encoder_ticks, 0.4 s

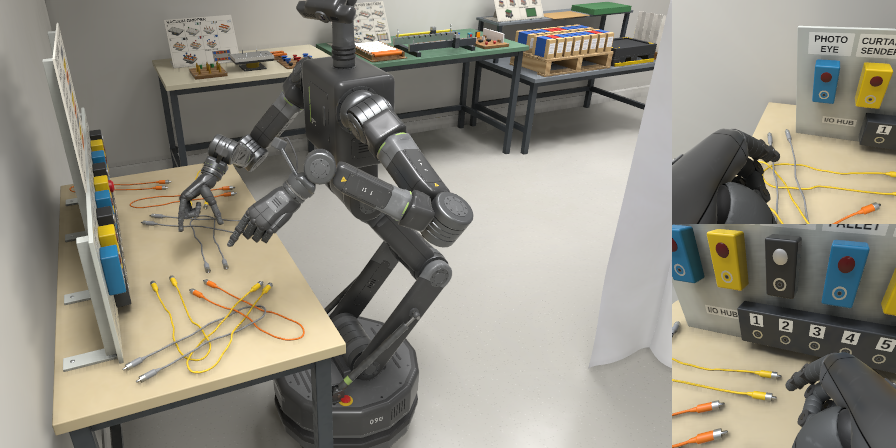R joints 37 17 -53 112 19 -74 77, 445 62 129, 2 56 -83, 100 -3 0, 62, tips 15 -6 125, 15 99 126, 6 44 74, -10 40 66, -21 39 60. L joints -23 60 37 136 60 -70 68, 370 353 237, 28 -48 -83, -87 -50 0, 72, tips 15 12 123, 15 -106 124, 6 -44 74, -10 -40 66, -21 -39 59. Torso joints 330. Base. Camera 607 1485 880, -32 -82 -48, -93 37 -2
2469,2243,1446,3327,2269,1208,2922,62,15,-6,125,15,99,126,6,44,74,-10,40,66,-21,39,60,1792,2730,2468,3596,2736,1246,2821,72,15,12,123,15,-106,124,6,-44,74,-10,-40,66,-21,-39,59,330,0,0,2048

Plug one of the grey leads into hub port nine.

2394,2255,1411,3234,2203,1356,2919,35,16,13,111,16,78,109,6,43,75,-10,40,66,-21,39,60,1791,2729,2468,3595,2735,1247,2821,71,15,12,123,16,-106,124,6,-43,74,-10,-40,66,-21,-39,59,330,0,0,2048
